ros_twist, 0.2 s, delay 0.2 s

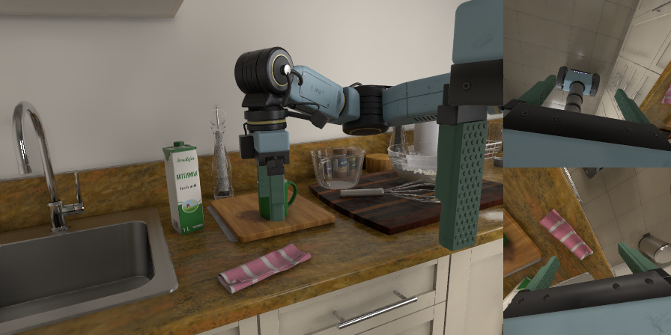R 442 -427 166, 0 0 -100, 24 97 0, 110. L 470 -18 258, 0 0 -100, 0 -100 0, 110. Camera 645 46 343, -34 -91 -22, -93 36 -6

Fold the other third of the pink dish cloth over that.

finished: true
